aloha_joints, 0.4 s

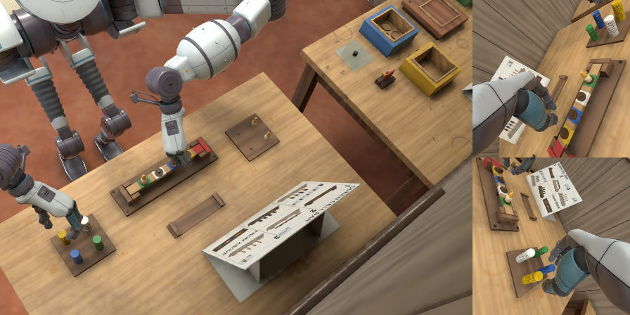R joints 131 77 -82 129 75 -62 10, 660 -293 133, 26 -19 -95, 74 66 7, 47, tips 21 24 153, 29 91 155, 6 92 154. L joints 150 50 -103 134 63 -76 59, 637 111 122, 15 24 -96, -91 42 -3, 7, tips 22 -43 153, 30 -72 155, 5 -69 155. Torso joints 279. Base. Camera 1194 -290 1449, -31 36 -88, 57 81 14
[2.618, 0.870, -1.790, 2.336, 1.104, -1.333, 1.025, 0.06, 0.022, -0.043, 0.153, 0.030, -0.072, 0.155, 0.005, -0.069, 0.155, 2.293, 1.344, -1.431, 2.254, 1.301, -1.083, 0.175, 0.40, 0.021, 0.024, 0.153, 0.029, 0.091, 0.155, 0.006, 0.092, 0.154, 0.279, 0.000, 0.000, 0.000]

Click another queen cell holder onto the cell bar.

[2.590, 0.676, -1.780, 2.327, 1.069, -1.422, 1.226, 0.00, 0.023, -0.056, 0.149, 0.029, -0.063, 0.152, 0.006, -0.065, 0.153, 2.293, 1.344, -1.431, 2.255, 1.300, -1.082, 0.177, 0.40, 0.021, 0.024, 0.153, 0.029, 0.092, 0.154, 0.006, 0.092, 0.154, 0.280, 0.000, 0.000, 0.000]
